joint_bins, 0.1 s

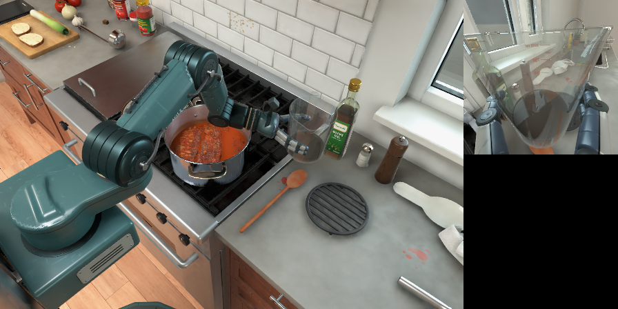R joints 12 -25 69 91 -106 75 -108, 651 -143 222, 53 -83 -16, -85 -53 -2, 106, tips 0 -61 123, 10 62 123, -10 59 125. Torso joints 904. Camera 20 -489 900, 48 47 -74, 69 -72 0

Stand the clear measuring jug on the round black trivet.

134 132 134 123 120 125 129 222 128 128 128 128 129 128 128 129 128 128
